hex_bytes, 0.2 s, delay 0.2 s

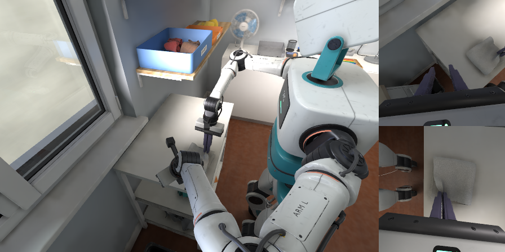R 71 723 632, -6 99 -13, -91 0 42, 4. L -100 628 419, -34 85 41, 78 1 63, 44. Base. Camera 1545, -2 66 75, 100 2 0

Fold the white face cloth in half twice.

7D27E47DE80D816800FFF800800800800800800A8A800800800
